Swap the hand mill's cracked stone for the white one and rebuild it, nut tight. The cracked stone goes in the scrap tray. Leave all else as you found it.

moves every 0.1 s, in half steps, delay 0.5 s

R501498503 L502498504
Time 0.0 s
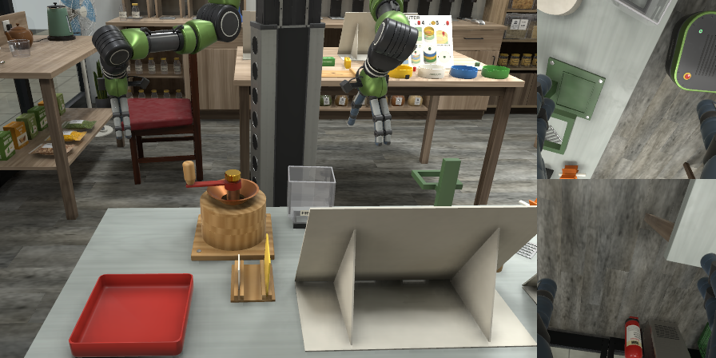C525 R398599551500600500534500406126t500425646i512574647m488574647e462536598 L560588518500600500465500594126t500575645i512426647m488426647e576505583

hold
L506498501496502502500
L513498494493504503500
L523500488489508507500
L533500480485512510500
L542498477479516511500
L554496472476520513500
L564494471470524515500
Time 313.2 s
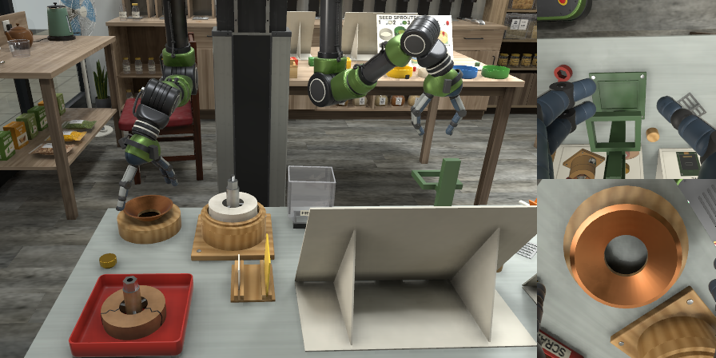C525 R425626500500600500555500583126t500417641i512582642m488582642e431578601 L604590525500600500600500494055t500537645i512465646m488464646e544580586

R499514502t500499499m500502499
R499512502500502500500t500504502i500496502m500498501
R499514502t500499499i500501499m500502499
R497514501t500508504i500494503m500495503
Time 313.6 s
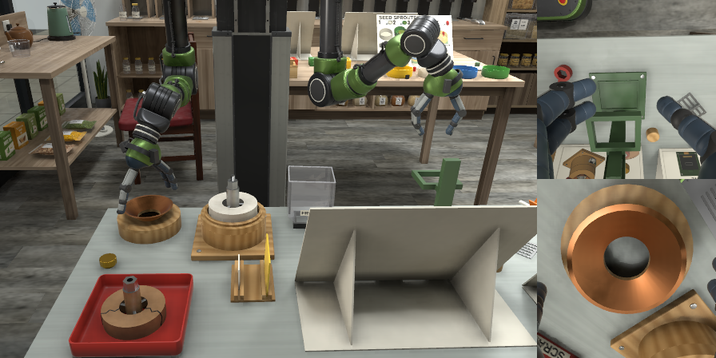C525 R425628500500600499555501583126t500418641i512581642m488581642e431578601 L604590525500600500600500494055t500537645i512465646m488464646e544580586

R497514501t500517506i500487505m500487505
R497512501t500525508i500480507m500480507
R499512502t500494497i500505498m500504498
R499510502t500485495i500511496
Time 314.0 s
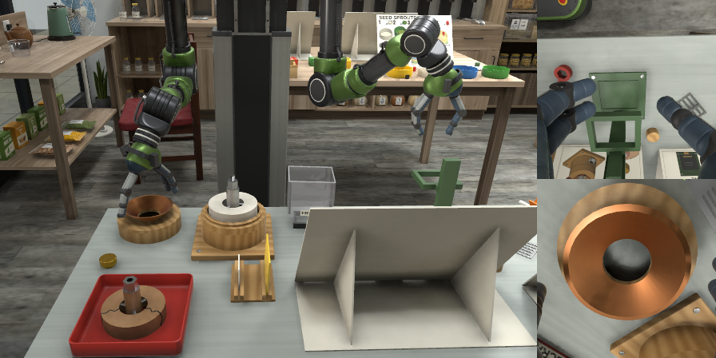C525 R425631500500600499556501583126t500418641i512581642m488581642e431578601 L604590525500600500600500494055t500537645i512465646m488464646e544580586

Rt500481493i500514495m500514495
Rt500492497i500506498m500506498
Rt500498499i500502499m500501500
Ri500499500
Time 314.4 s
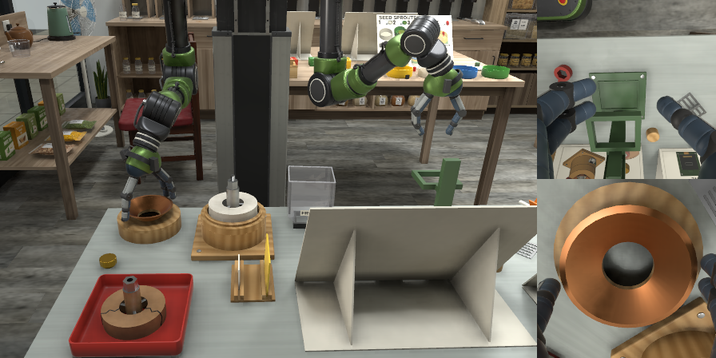C525 R425633500500600499556501583120t500433647i512570647m488570647e431578601 L604590525500600500600500494055t500537645i512465646m488464646e544580586

hold
Rt500506503i500493503m500494503
Ri500495503m500494503
Rt500505503m500494503
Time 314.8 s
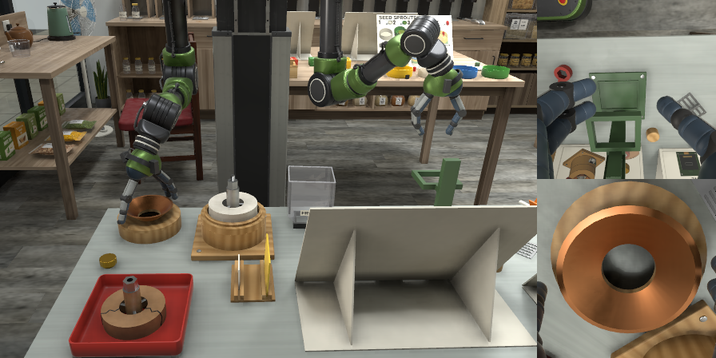C525 R425635500500600499556500583126t500417641i512581643m488582642e431578601 L604590525500600500600500494055t500537645i512465646m488464646e544580586

Rt500504502i500496502m500495502
Rt500504501i500495501m500496501
Rt500505501i500495501m500496501
Rt500506500i500494500m500494500
Rt500505500i500495500
Rt500505500i500495500m500496500
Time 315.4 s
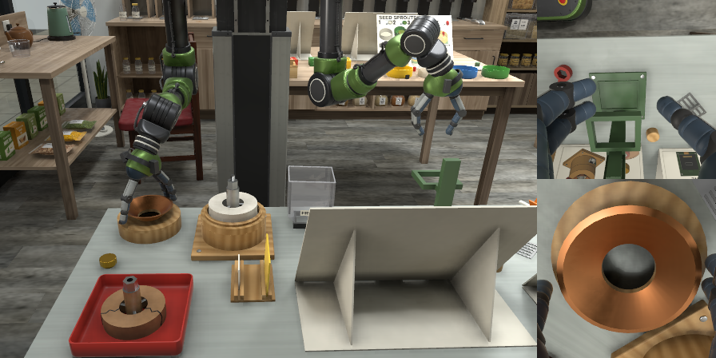C525 R425635500500600499556501583126t500423644i512576645m488576645e431578601 L604590525500600500600500494055t500537645i512465646m488464646e544580586

Rt500505500i500501500m500495500
Rt500505500i500501500m500495500
Rt500502500i500498500m500499500
Rt500511503i500489502m500492502
Rt500522504i500482503m500484504
Rt500528503i500479503m500478503
Ri500479503m500478503
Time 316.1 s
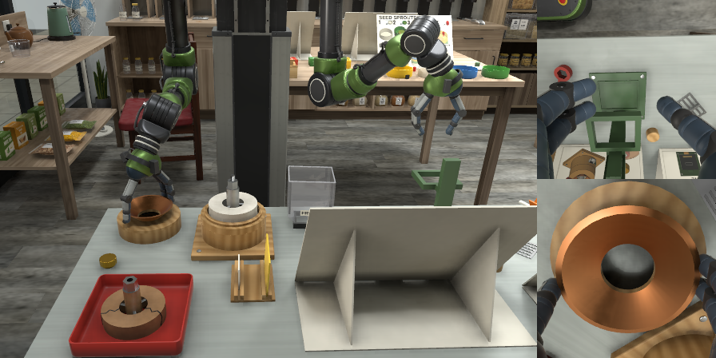C525 R425635500500600499556501583117t500433645i512569647m488566646e431578601 L604590525500600500600500494055t500537645i512465646m488464646e544580586

Rt500528502i500478503m500478503
Rm500478503
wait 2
R499486502503500499500
R499470502
R500446500
R500430500
R500418500
R500414500
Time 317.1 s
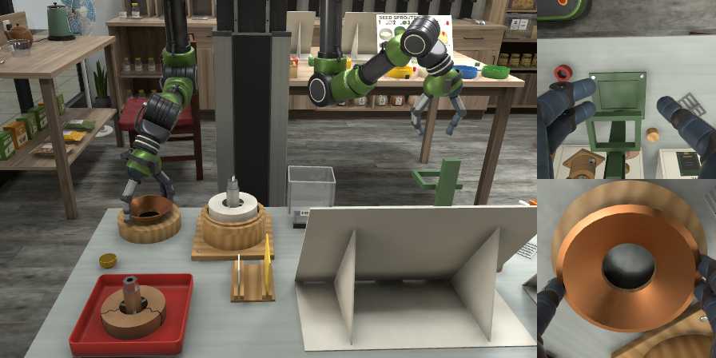C525 R425635500500600499556501583112t500436646i512565647m488565647e431578601 L604590525500600500600500494055t500537645i512465646m488464646e544580586

R499414502
R501414503
R503416502501498498500
R509416501
